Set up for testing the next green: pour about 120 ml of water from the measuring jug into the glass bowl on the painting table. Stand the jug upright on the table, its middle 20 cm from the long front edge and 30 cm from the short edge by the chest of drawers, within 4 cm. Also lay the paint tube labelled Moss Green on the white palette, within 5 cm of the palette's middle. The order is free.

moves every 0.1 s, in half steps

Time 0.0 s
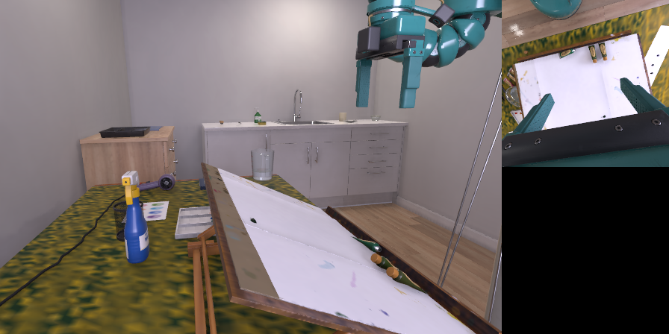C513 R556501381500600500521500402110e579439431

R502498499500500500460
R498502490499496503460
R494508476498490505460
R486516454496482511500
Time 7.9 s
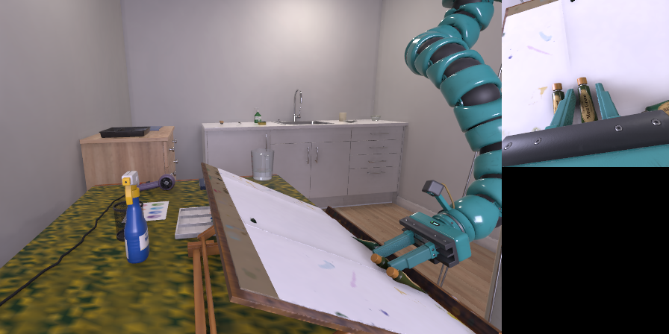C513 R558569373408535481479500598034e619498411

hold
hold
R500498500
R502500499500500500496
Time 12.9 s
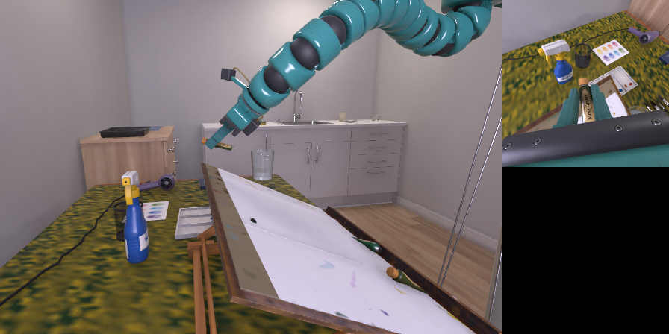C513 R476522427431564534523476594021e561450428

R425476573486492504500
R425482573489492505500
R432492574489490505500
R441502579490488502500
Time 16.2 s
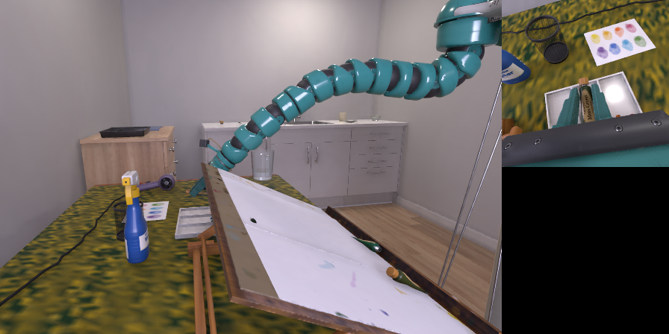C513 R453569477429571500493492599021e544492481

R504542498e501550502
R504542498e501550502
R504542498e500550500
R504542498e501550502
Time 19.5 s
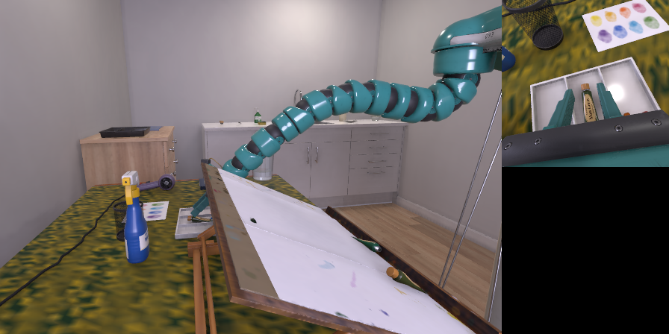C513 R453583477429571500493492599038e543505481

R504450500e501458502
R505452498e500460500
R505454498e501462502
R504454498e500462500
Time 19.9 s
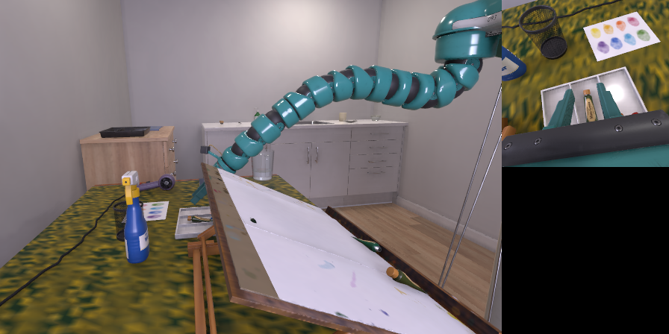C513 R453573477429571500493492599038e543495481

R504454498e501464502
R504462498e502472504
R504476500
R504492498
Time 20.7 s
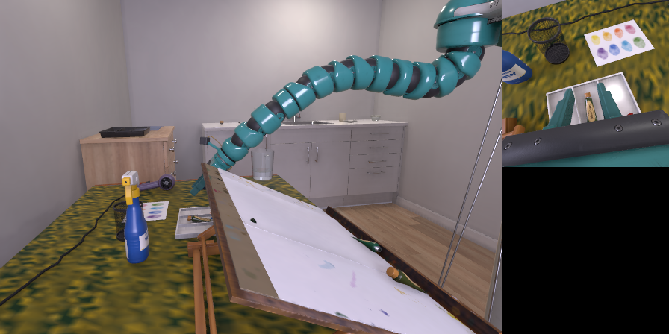C513 R453567477429571500493492599038e543488481

R509494509499504498518
R515492524495508493500e503492523
R526486548489516490500e508482547
R536484567485522485500e514478562
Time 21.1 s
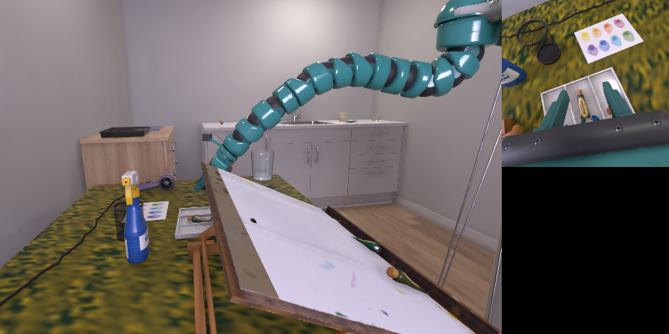C513 R456565485433574502501498600056e544485486

R544482579485528480500e520484570
R547488582485530476500e523502577
R544484584488530477500e524516579
R545486583489530476500e522522575
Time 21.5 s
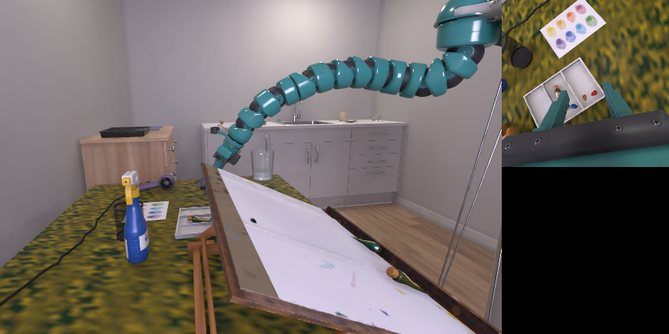C513 R465562502447584508523505597056e549482500

R551484587494532476500e524522568
R558482592497534477500e520510559
R566484595499534478500e523516558
R568482595502534479500e519508548
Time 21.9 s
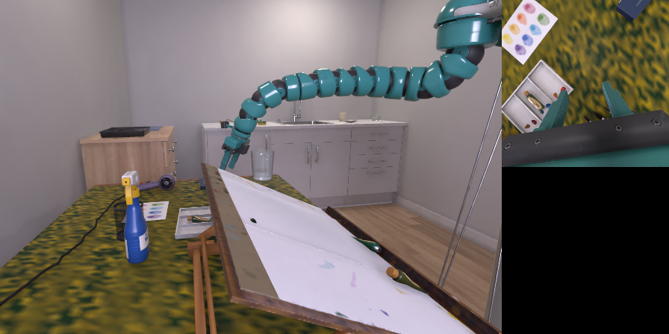C513 R476560520461591517544502590056e555484512

R566480591502536484500
R564478585504538485500
R563478588503538488500
R564480590503540492500
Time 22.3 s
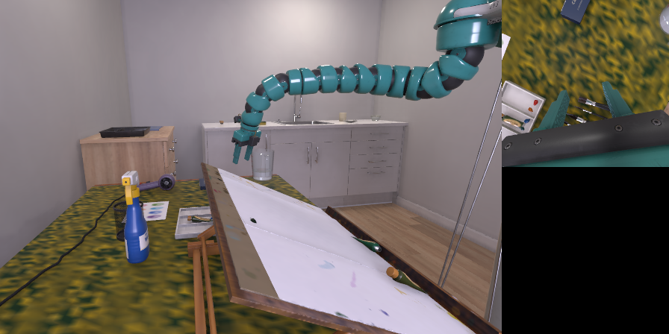C513 R491556541478593528568495573056e559480521

R567478593503540497500
R572480593501540497500
R572486593500538500500
R566490595496538502500
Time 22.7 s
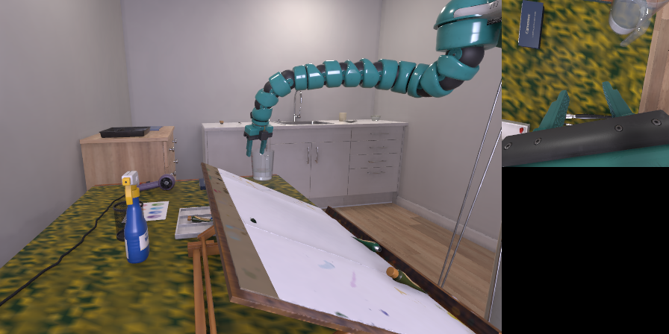C513 R504553559486593533584494554056e566474531

R562492595493536503500
R557498595490532502500
R555506594490530502500
R551510591489526500500
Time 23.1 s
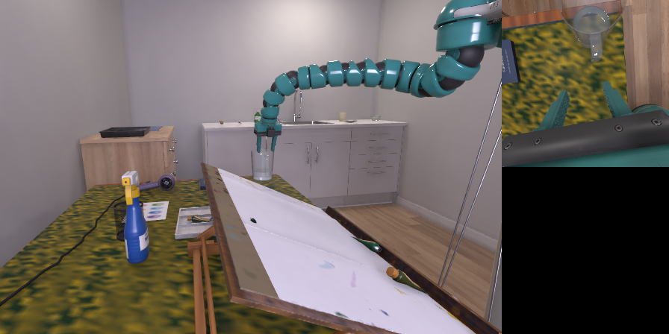C513 R516553579492595530595498532056e572473546

R539508568492518501500
R525504541494512501500
R512500517
R507498506
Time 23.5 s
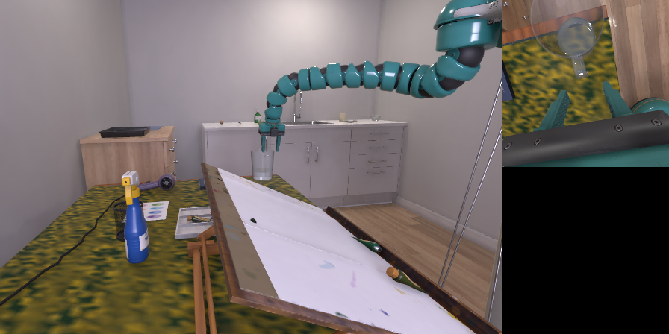C513 R521555590495597525598500522056e575474554

hold
hold
hold
hold
R500510500e501528506
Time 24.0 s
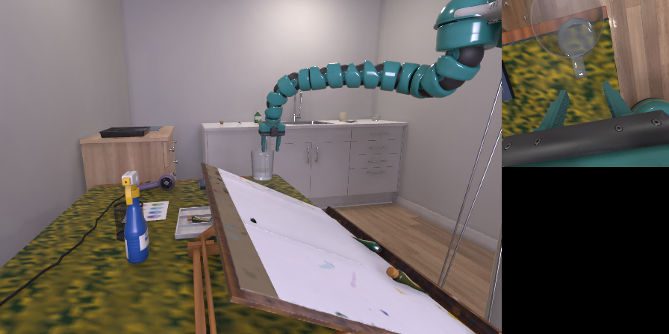C513 R522555590494597526597500522056e575474554

R498524505e502546510
R496546515e492554512
R494560522500498500500
R496568521
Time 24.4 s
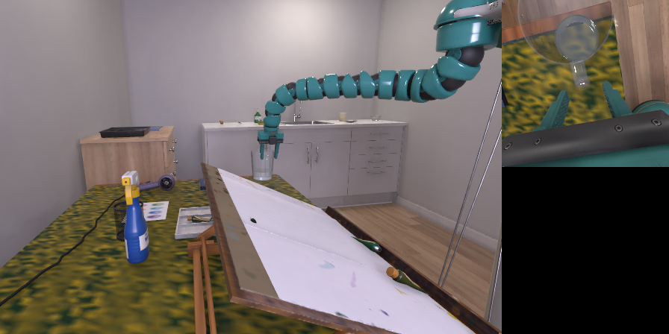C513 R520564593495597525597500523056e573484556

R497566517501498502500
R498554514e484544503
R500542509
R501526506
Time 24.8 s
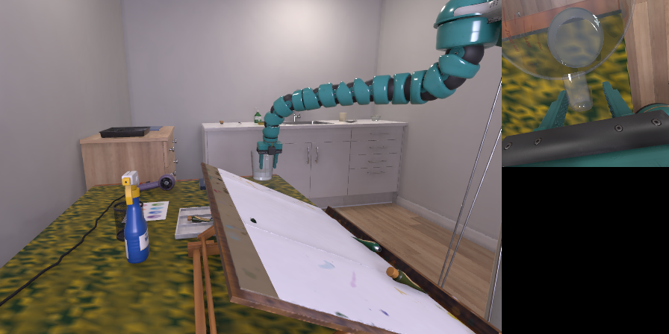C513 R519577597494597525597500523056e570493557

R502516504
hold
R502500499
hold
hold
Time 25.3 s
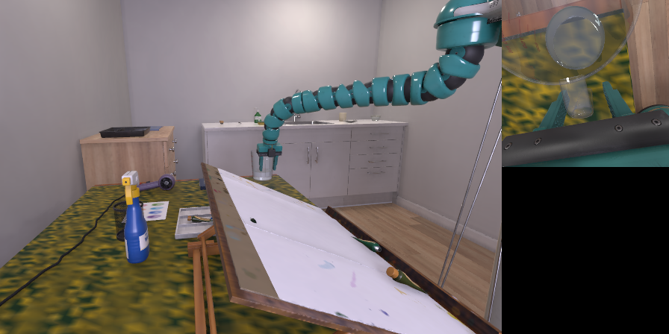C513 R519579598494597525597500524056e569496557

R504496498500500500460
R504496498500500500460
R503496497500500500460
hold
R504496498501500502460
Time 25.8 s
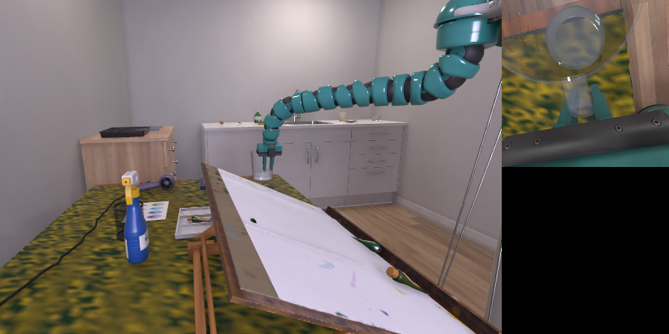C513 R519579597494597525597500524022e569496557

hold
R504498498500500500500
R501498497
hold
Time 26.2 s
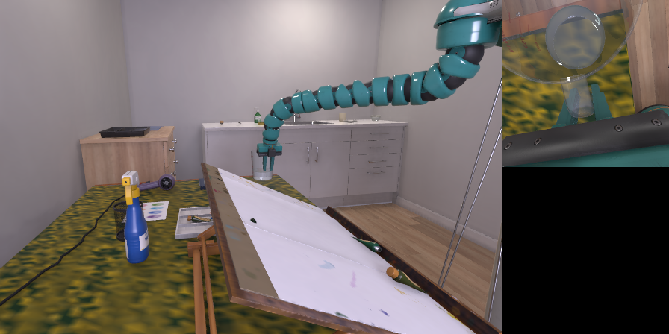C513 R519579598494597525597500524022e569496557

hold
hold
hold
hold
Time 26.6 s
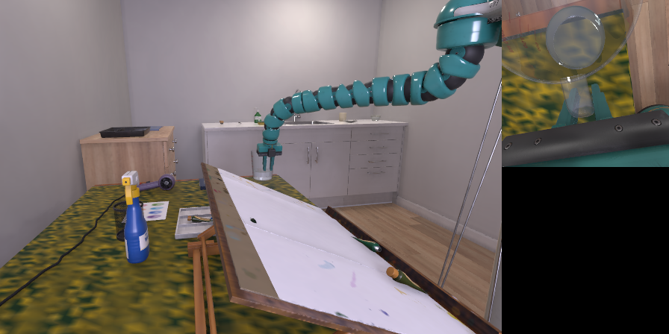C513 R519579598494597525597500524022e569496557

R503486497
R502472495
R502454499
R501444502
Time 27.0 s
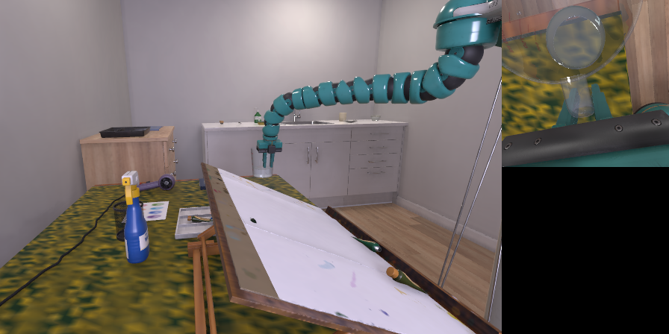C513 R519573597494597524597500524022e570492557

R503446501e505470502
R502460499
R501480497
R502490499
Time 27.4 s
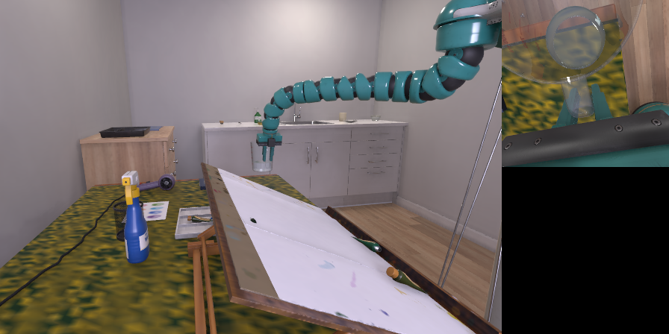C513 R519567597494597524597500524022e571487558

hold
hold
R503492497505506502500
R502490490503512501500
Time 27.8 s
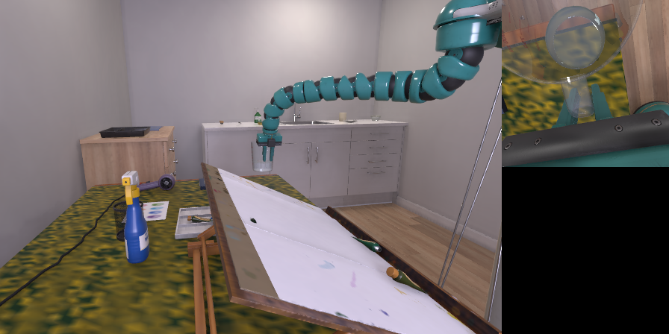C513 R519567597494597525598500521022e571486557

R500488480499520503500
R495488474497530503500
R492488471497536503500
R493490468495536502500
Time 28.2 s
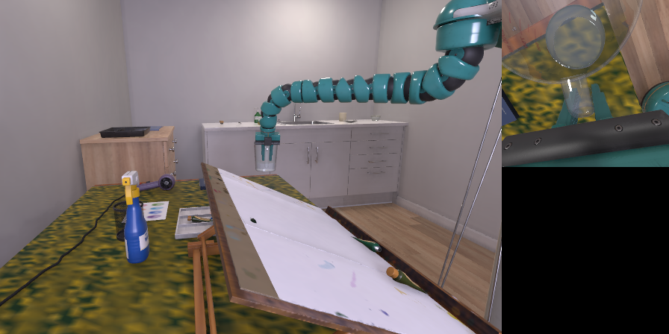C513 R517565591499598521600502498022e568487555

R494490466495536502500e479530481
R496488467495536504500
R493488464497536503500
R490488467495536504500
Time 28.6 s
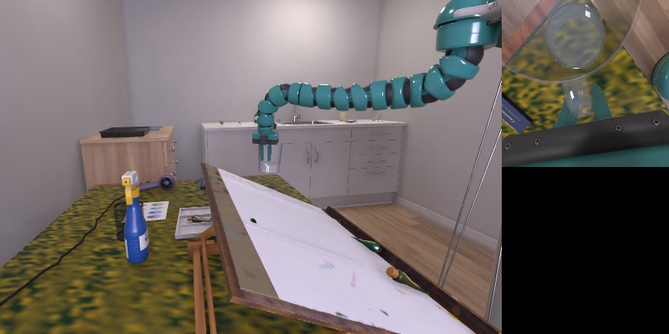C513 R516564585502599516596503473022e565493550

R487484466495536504500
R489484470496536506500
R489486465496536506500
R491488465495536504500e487468499
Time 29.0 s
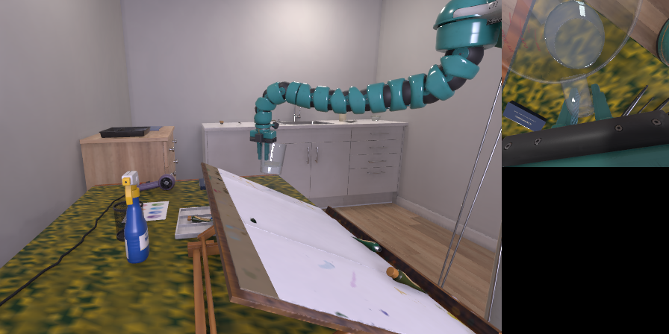C513 R513562577502600509583504445022e562494547

R488488464495536504500e488440507
R494484466497538503500e491450504
R490482463498538505500e493470494
R488482459496536506500e493480494
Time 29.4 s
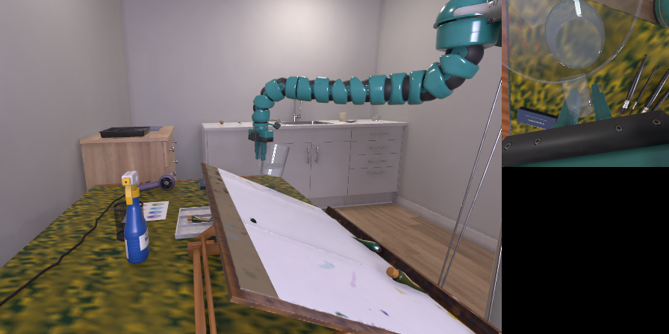C513 R509560570499600505564504424022e562487547

R487480462496536506500e494476492
R488484459496536506500
R487484460498538505500
R482482460498536505500e490478487
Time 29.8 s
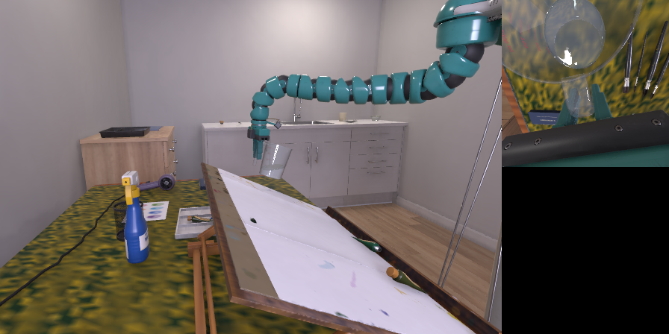C513 R505557561494600502540504409022e562486544

R482486460498536505500e489474485
R486484463498538505500e494488485
R486484463498538505500e494502481
R483486466499536507500
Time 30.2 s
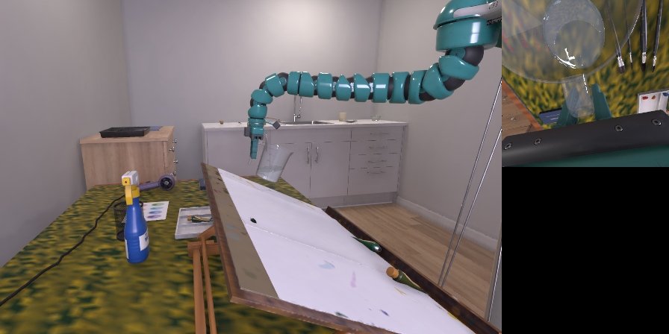C513 R501555553489599502513503401022e562483541

R483488466501536506500
R480488465501536506500
R480488465501538506500
R480490465501538506500
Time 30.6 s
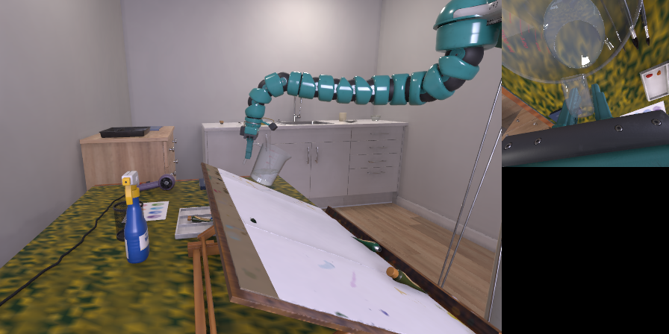C513 R496554546484599505485503401022e561485536

R483490466500536504500
R485488467502536504500
R486488469502538505500e483496471
R482486464502538505500e480496465
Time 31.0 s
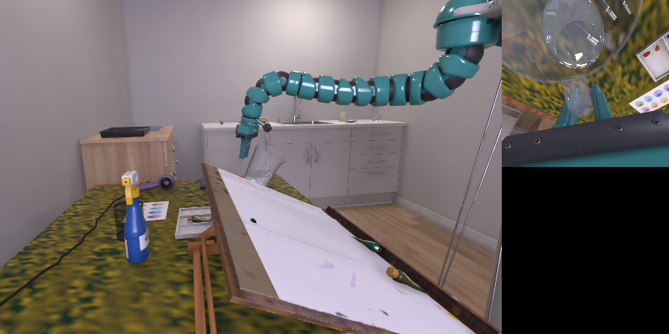C513 R492553540482598510461502408022e559486528

R482486464502538505500e477498462
R481486462502536505500e477500458
R481484467505536507500
R485486467504536505500
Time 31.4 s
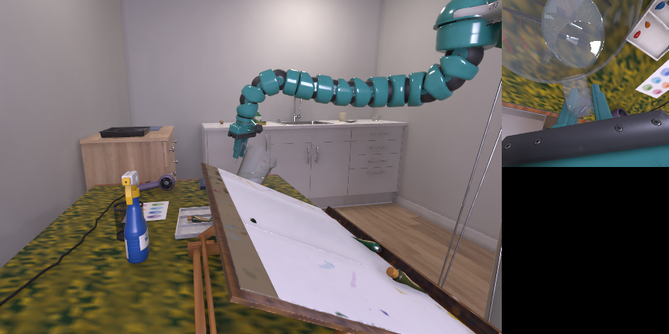C513 R487551533481596519435502424022e555486519

R486486464504538505500
R485484465505538507500
R486486464508536508500
R490486463510532507500
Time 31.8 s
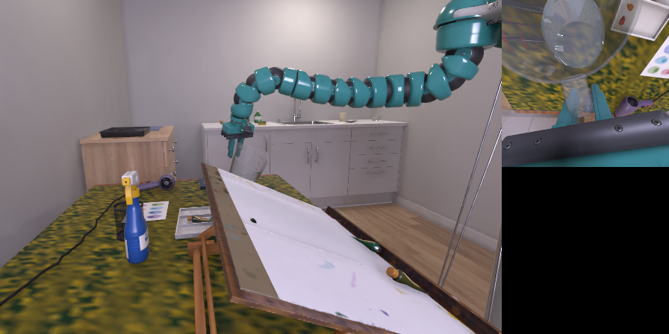C513 R483549526482594527418501442022e551486508

R500488461513524510500
R510490458517516510500
R516494467515508509500
R512492477511502506500
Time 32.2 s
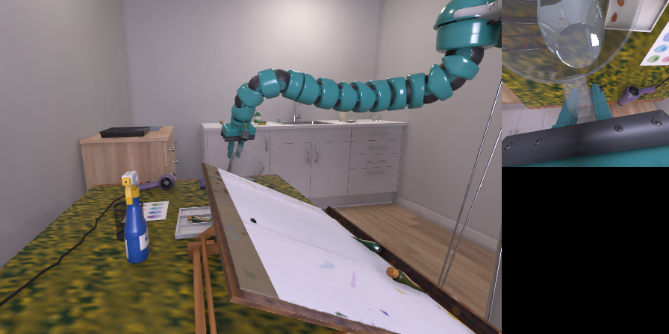C513 R484548518479588541411500454022e553490497

R509492490506500504500
R506494493500500500500
hold
hold
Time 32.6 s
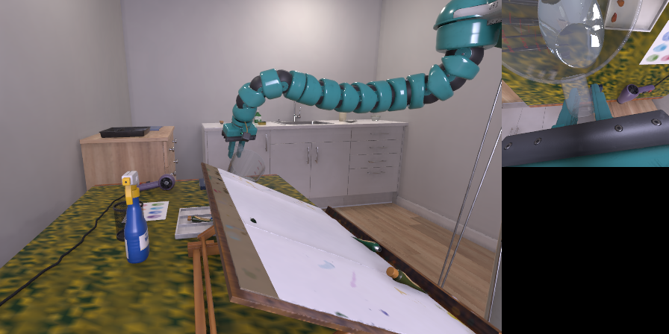C513 R484547517478588543411500454022e554491495

hold
hold
hold
hold
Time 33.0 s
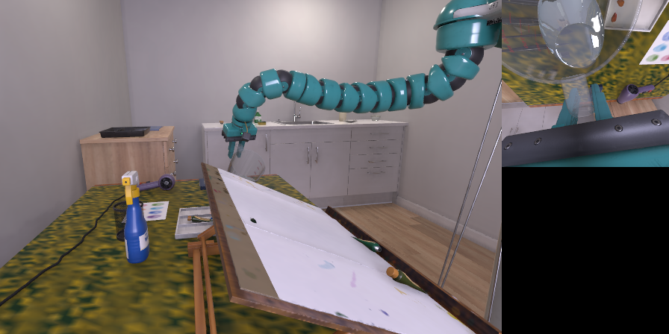C513 R484547517478588543411500454022e554491495

R506496493505500502500
R510494487512500508500
R515494476518500512500e525510473
R520494471523500512500e527510466
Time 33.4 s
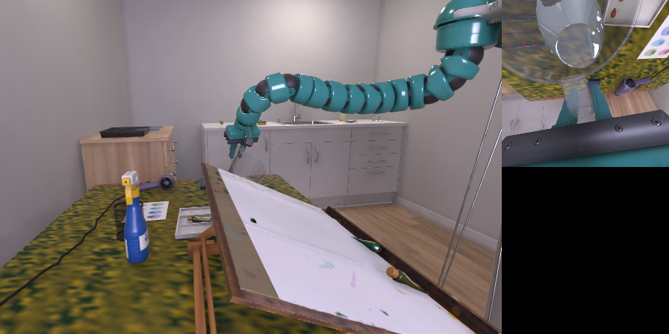C513 R486547514472580553411500454022e557493491

R520486471522500510500e524504465
R514478472517500510500e517504469
R501474473514498511500e515526460
R501478478510498509500e516554447
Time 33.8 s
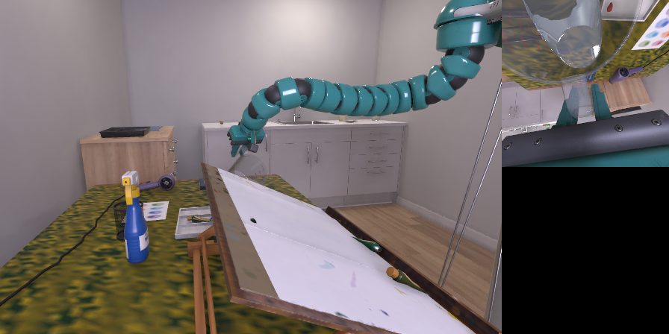C513 R487543509465571562412498453022e563496483

R516484491512502503500e518562442
R522486499518504505500e519546454
R515482495518502507500e518528466
R510484489513500505500e512516473
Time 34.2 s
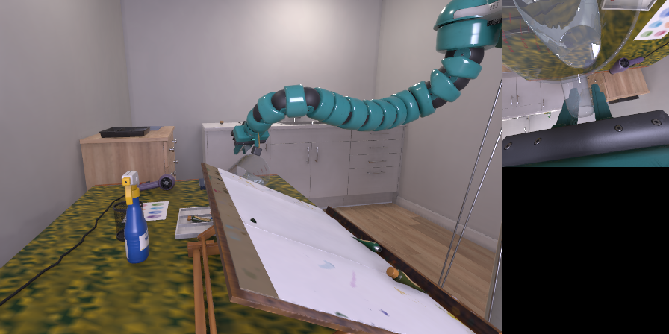C513 R490541508464562570411500454022e567506474

R508486488509500505500e507512477
R505490491
hold
hold
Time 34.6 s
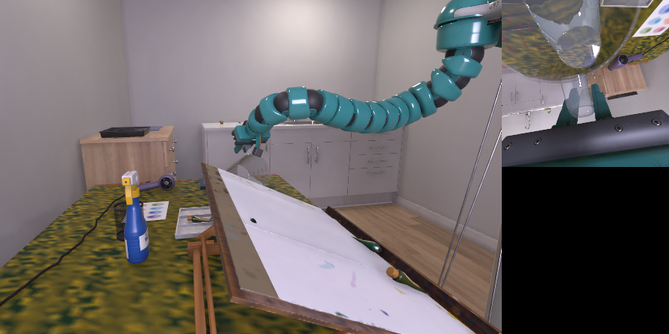C513 R490540507463560571411500454022e568507470

hold
hold
hold
hold
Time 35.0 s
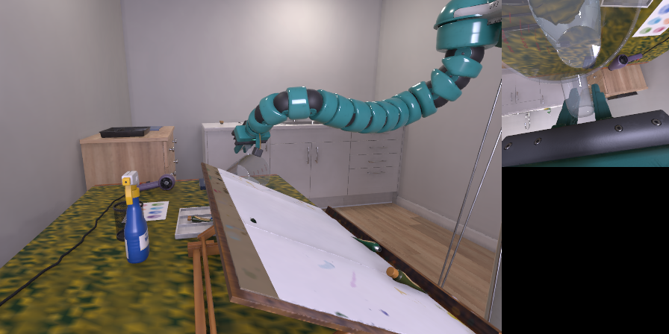C513 R490540507463560571411500454022e568507470

hold
hold
hold
hold
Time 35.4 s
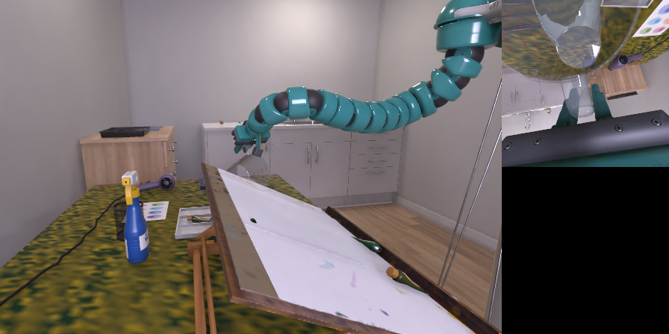C513 R490540507463560571411500454022e568507470

hold
hold
hold
hold
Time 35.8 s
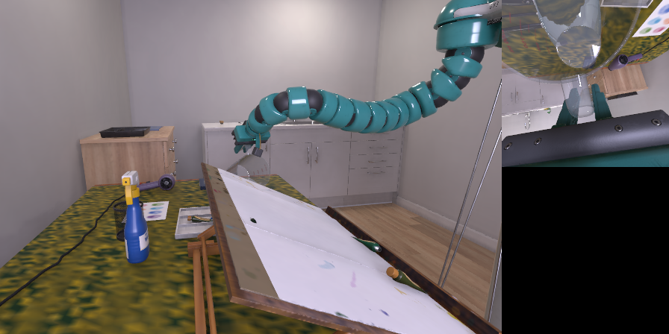C513 R490540507463560571411500454022e568507470

hold
hold
R501500502497500497500
R497504508491500495500e485502506
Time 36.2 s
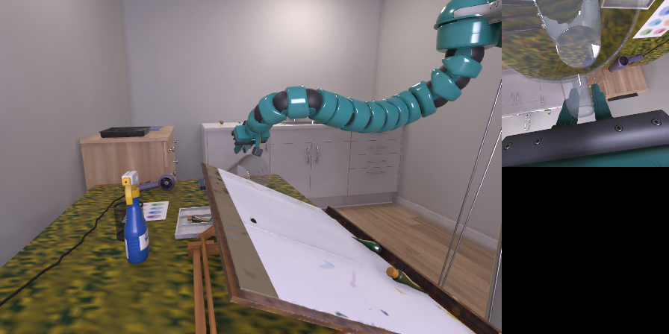C513 R490540507464561571411500454022e568507471

R491510519481500491500e473500518
R488514527475500487500e462490537
R483514531472500486500e454476555
R483514531469500485500
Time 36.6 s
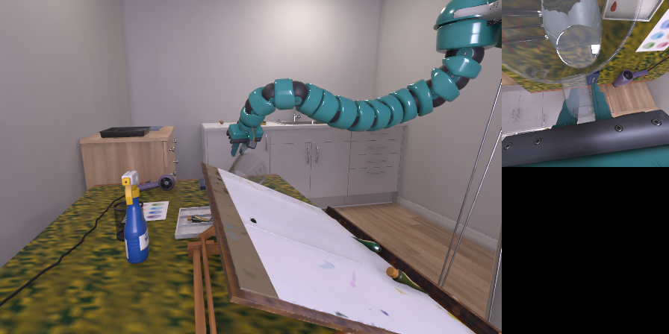C513 R487544512470575558411500454022e561504478

R483516536469500483500
R482512543469500483500
R489510549468504486500
R503510551468508488500
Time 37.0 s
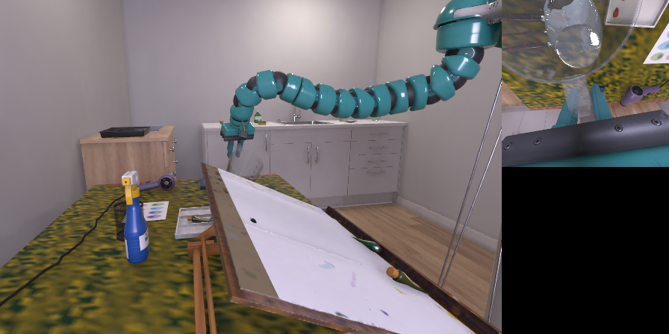C513 R483548522481590539410500456022e551495496

R519510553470516491500
R532508552473524492500
R539512553474528492500
R540512555477528493500e501474576
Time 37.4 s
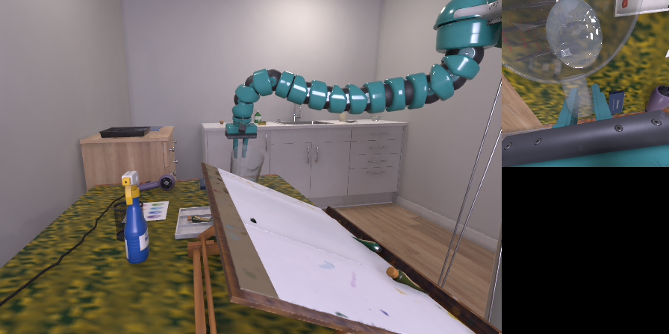C513 R489551535493598520404498473022e549491511

R541510558481530496500e509468584
R543510558481532497500e515462588
R539510557481532497500e513454584
R540512557481532497500e510448577
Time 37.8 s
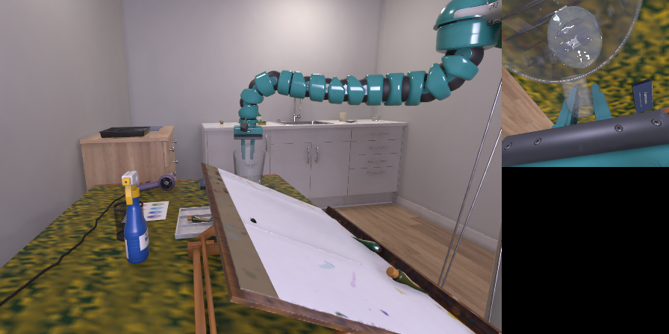C513 R497556547498600508400498496022e552485528

R542508560480534500500e519464577
R545506563481534502500
R542510560482534504500
R539512553482534504500
